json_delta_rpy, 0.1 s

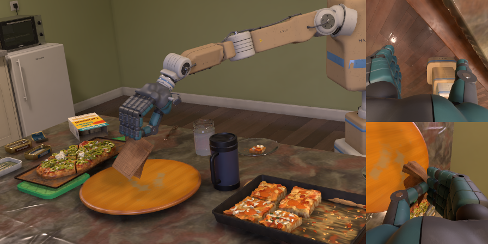R 408 -1023 207, 37 -64 -67, 33 -59 74, 0, tips 0 -9 177, 43 10 182, 14 10 182, -14 10 182, -43 10 182. L 652 241 94, -2 0 -100, 0 -100 0, 156, tips 0 97 180, 43 -93 183, 14 -93 183, -14 -93 183, -43 -93 183. Camera 1952 -1021 728, -95 10 -31, 13 99 -9

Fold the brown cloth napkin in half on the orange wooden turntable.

{"right": {"position": {"x": -6.4, "y": 11.8, "z": 1.4}, "rotation": {"roll": 3.9, "pitch": 1.6, "yaw": -1.0}}}
